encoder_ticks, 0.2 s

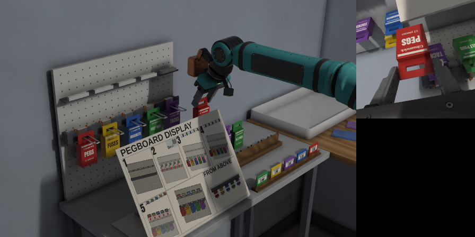R joints -10 1 89 -2 60 4, 768 113 1088, 50 5 -87, -11 99 -1, 53. Camera -416 1041 1672, 75 -53 -40, -57 -82 0
1937,2057,3057,2021,2735,2093,53

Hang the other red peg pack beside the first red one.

1861,2053,3046,1987,2754,2173,46
